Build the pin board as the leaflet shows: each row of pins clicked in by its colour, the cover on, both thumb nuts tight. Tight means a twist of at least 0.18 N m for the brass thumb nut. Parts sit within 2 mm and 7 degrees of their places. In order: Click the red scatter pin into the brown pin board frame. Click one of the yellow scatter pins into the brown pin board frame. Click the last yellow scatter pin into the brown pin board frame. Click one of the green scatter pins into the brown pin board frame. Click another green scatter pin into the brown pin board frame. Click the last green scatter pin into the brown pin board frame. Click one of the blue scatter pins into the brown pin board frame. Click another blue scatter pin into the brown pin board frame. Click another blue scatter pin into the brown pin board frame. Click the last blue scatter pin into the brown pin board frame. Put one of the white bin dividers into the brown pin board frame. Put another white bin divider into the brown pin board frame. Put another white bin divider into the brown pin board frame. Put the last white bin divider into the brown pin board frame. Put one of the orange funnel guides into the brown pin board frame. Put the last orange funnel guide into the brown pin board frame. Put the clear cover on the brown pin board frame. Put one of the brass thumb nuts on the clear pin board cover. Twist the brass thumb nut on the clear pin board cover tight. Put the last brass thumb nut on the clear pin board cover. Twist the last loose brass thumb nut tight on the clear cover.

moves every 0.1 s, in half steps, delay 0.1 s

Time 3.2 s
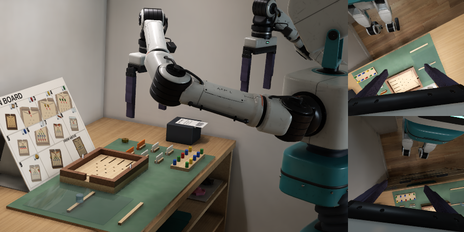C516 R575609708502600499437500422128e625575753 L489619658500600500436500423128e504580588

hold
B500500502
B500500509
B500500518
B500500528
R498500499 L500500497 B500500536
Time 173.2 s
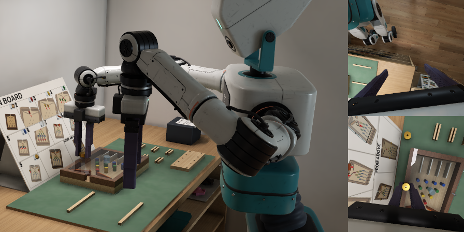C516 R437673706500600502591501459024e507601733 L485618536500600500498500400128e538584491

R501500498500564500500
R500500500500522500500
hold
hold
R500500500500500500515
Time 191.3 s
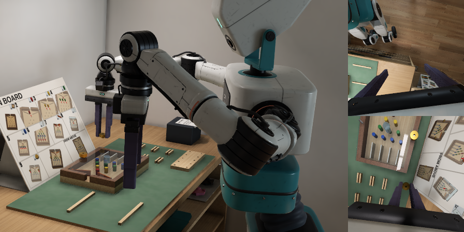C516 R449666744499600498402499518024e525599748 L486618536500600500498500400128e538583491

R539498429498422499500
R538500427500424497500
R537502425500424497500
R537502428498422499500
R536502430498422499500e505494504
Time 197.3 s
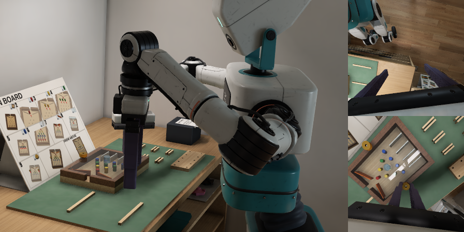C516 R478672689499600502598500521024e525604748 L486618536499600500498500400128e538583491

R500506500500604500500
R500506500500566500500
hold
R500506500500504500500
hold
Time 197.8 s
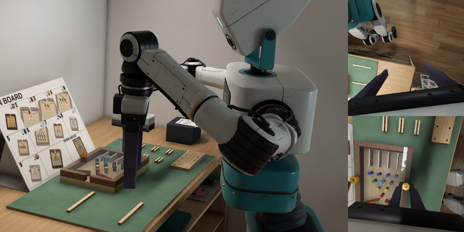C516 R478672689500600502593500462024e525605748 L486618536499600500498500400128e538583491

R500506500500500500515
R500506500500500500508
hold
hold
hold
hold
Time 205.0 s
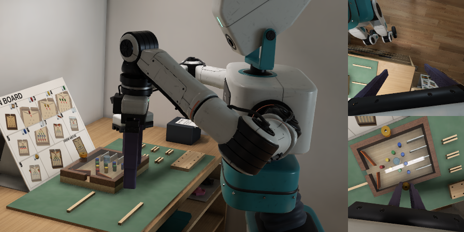C516 R478673689499600502581500559024e525604748 L486618536500600500498500400128e538583491

R497500500500610500500
R499500502500610500500e500496500
R499500502500602500500
R499500502502564501500
R499500502502524501500
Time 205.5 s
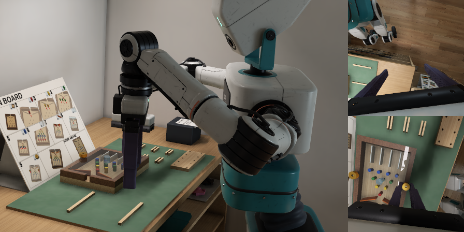C516 R478673689501600502594500466024e525604748 L486618536500600500498500400128e538583491

R499500502500504500500
hold
hold
R499500502500500500514
R499500502500500500508
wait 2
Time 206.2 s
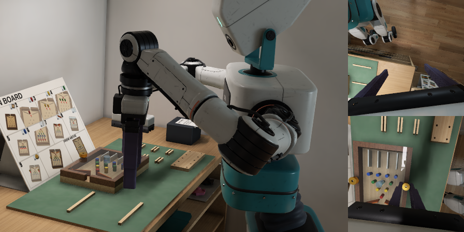C516 R478673689501600502592500461032e525605748 L486618536500600500498500400128e538583491

R502500501500492500500
R502500501500454500500
R500500500500412500500
R500500500500392500500
R500500500500390500500
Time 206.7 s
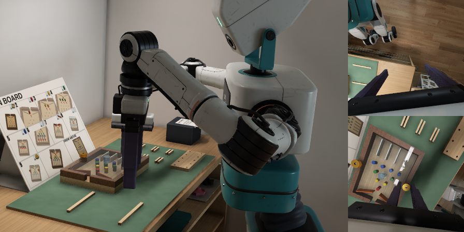C516 R478673690500600502600500505032e525605748 L486618536500600500498500400128e538583491

R500500500500390500500e498494499
R501500498500390500500
R501500498500388500500
R500500500500388500500
R497500500500390500500
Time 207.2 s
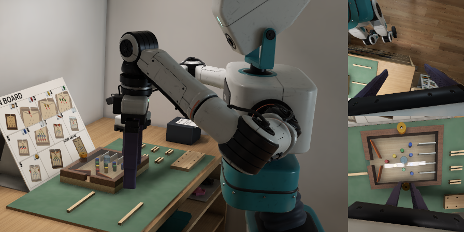C516 R478673689498600501546500589032e525604748 L486619536500600500498500400128e539583491

R500500500500390500500e498494499
R500500500500390500500
R500500500499390502500
R500502500500390500500
R500500500500390500500
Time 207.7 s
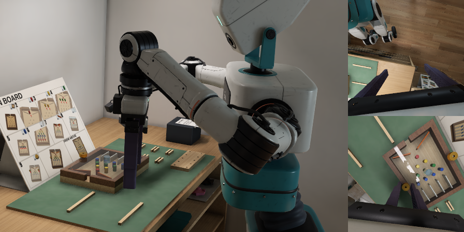C516 R477673689498600499446500584032e525604748 L486618536500600500498500400128e539583491

R498500499500390500500e500492503
R500500500500390500500
R500498500500390500500
R501498498500390500500
R501502498501390498500
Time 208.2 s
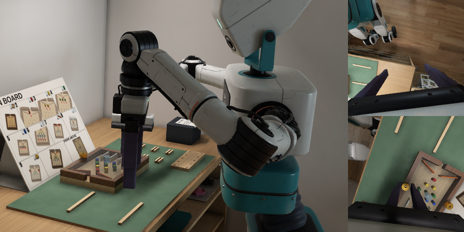C516 R478673689500600498400499496032e525603748 L485618536499600500498500400128e538584491

R500502500501390498500e497494498
R500500500500390500500
R500500500500390500500
R500500500500388500500
R497498500500388500500
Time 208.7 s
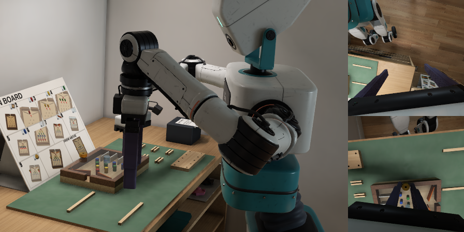C516 R478673689502600499453500412032e525602748 L486619536500600500498500400128e538583491

R500500500500390500500
R502502501500390500500e500496500
R502500501500390500500
R500498500502398501500
R500498500502436501500
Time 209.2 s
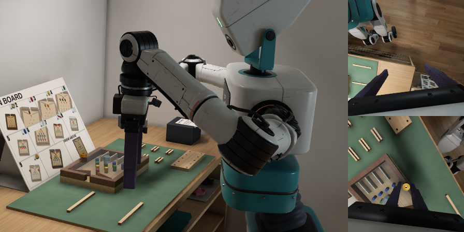C516 R478673689502600501552500415032e525602748 L486618536500600500498500400128e538583491

R500500500
R500500500500496500500
R500500500500500500468
hold
hold
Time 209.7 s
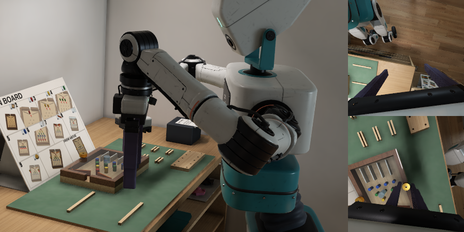C516 R478673689501600502568500426032e525602748 L486618536500600500498500400128e538583491

hold
hold
hold
R499500502500508500500
R499500502500546500500
R499502502500588500500e498496499
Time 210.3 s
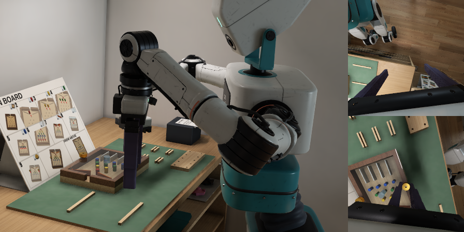C516 R478673689501600501566500425024e525602748 L486618536500600500498500400128e538583491

R499502502500608500500
R499502502500610500500
R499502502500610500500
R499502502500610500500
R497502500500610500500e498500499
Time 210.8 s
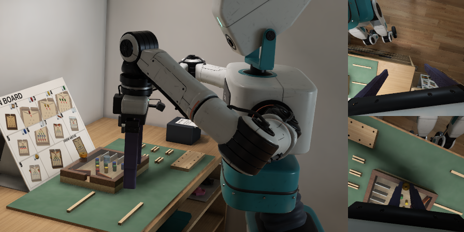C516 R478673689502600500478500403024e525602748 L486618536500600500498500400128e538583491

R498502499500610500500
R498502499499612502500
R498502499499612502500
R498502499499610502500e502500501
R498500499499610502500
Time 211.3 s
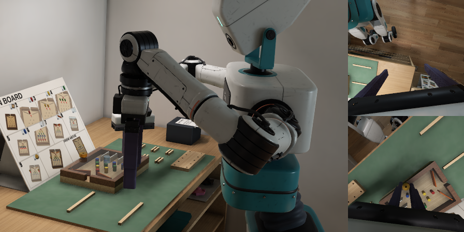C516 R478673689501600498404500471024e525603748 L486619536500600500498500400128e539583491

R497502500499610502500
R497502500499610502500
R497502500500610500500e498498499
R497502500500610500500
R497502500502612501500
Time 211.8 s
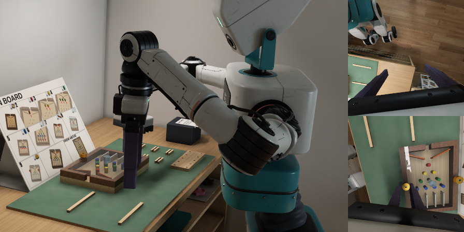C516 R478673689499600498426500567024e525603748 L486618536499600500498500400128e538583491

R497502500502612501500
R497502500499610502500
R497502500499610502500e503500502
R497502500500610500500
R497502500500610500500
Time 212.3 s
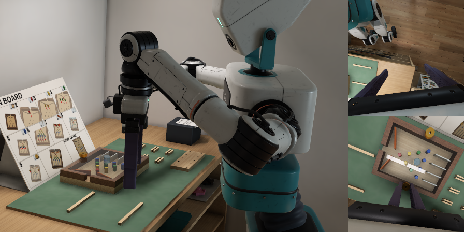C516 R478673689498600500521500598024e525604748 L486618536499600500498500400128e538583491

R497502500502612501500
R497502500502612501500e498500499
R499502502500610500500
R499502502500610500500
R499502502500610500500
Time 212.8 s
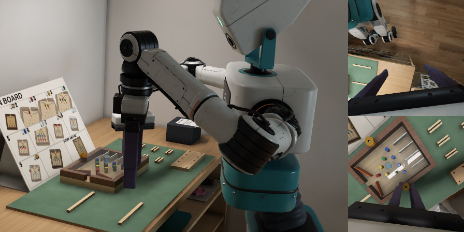C516 R478673690499600502595500531024e525604748 L486618536499600500498500400128e539583491

R499502502500602500500e498498499
R499502502500564500500
R499502502500524500500
hold
hold
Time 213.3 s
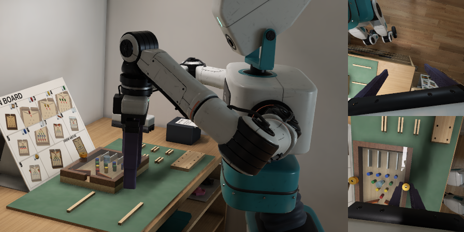C516 R478673690501600502592500461024e525604748 L486618536500600500498500400128e538583491

R499502502500500500515
R499502502500500500508
hold
hold
hold
hold
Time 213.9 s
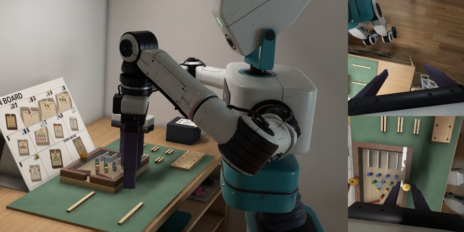C516 R478673690501600502592500461036e525605748 L485618536500600500498500400128e538583491

R500500500500490500500
R500500500500452500500
R501500498500412500500
R500500497500394500500
R498500499502390501500
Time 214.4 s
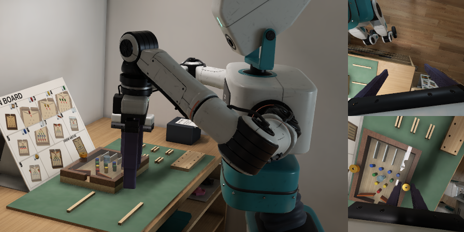C516 R478673690500600502600500495032e525605748 L486618536500600500498500400128e538583491

R500500500502390501500
R500500500500390500500e498494499
R500502500500390500500
R500502500500390500500
R500500500500390500500
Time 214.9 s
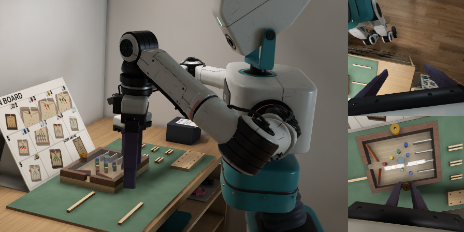C516 R477673689498600502555500583032e525604748 L486618536500600500498500400128e538583491

R500498500500390500500e498494499
R500498500500388500500
R500500500500388500500
R502502501500390500500
R500500500500390500500
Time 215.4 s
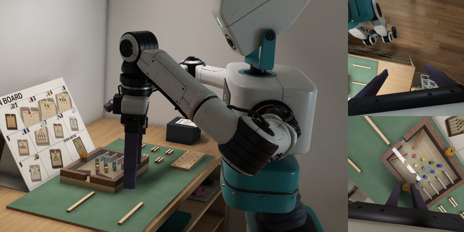C516 R477673689498600499455500589032e525604748 L486618536500600500498500400128e538583491

R500500500500390500500e498492499
R501500498500390500500
R500498500500390500500
R499500502500390500500
R497500500501390498500
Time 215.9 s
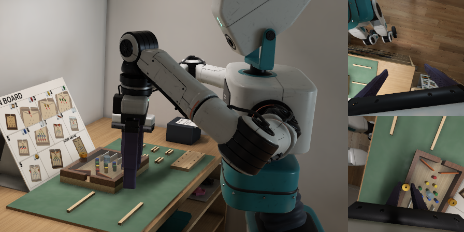C516 R478673689499600498400499506032e525603748 L486618536500600500498500400128e538583491

R498500499501390498500
R500500500500390500500e498492499
R502500501500390500500
R502500501500390500500
R500502500500390500500
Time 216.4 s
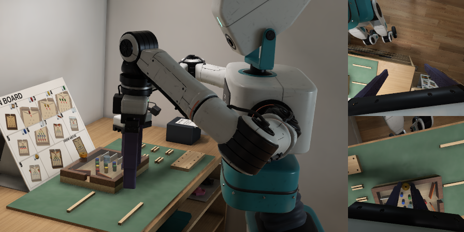C516 R478673689502600499444500417032e525602748 L486618536500600500498500400128e538583491

R498500499500390500500
R500500500500390500500
R500500500500388500500e498496499
R500500500500396500500
R500498500500436500500
